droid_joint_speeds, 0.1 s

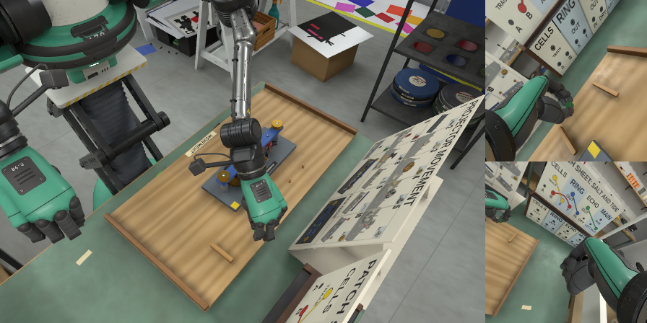R joints 93 66 -67 107 -108 82 -141, 532 -280 262, 0 0 -100, 100 0 0, 0, tips 21 44 80, 17 48 124, 6 44 75, -10 40 66, -22 38 59. L joints 99 10 -116 61 76 -37 46, 665 -13 47, 5 -1 -100, -94 33 -5, 8, tips 16 -35 124, 24 -58 125, 7 -58 126, -10 -40 59, -21 -40 54. Torso joints 276. Base. Camera 875 -282 724, -43 44 -79, 71 70 1

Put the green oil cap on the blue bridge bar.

[0.00, -0.01, 0.00, 0.01, 0.00, 0.01, 0.01, 1.00, 0.000, 0.000, 0.000, 0.000, 0.000, 0.000, 0.000, 0.000, 0.000, 0.000, 0.000, 0.000, 0.000, 0.000, 0.000, 0.44, 0.56, -0.13, 1.08, -0.58, -0.24, 1.02, 1.00, 0.000, 0.000, 0.000, 0.000, 0.000, 0.000, 0.000, 0.000, 0.000, 0.000, 0.000, 0.000, 0.000, 0.000, 0.000, 0.000, 0.000, 0.000, 0.00]
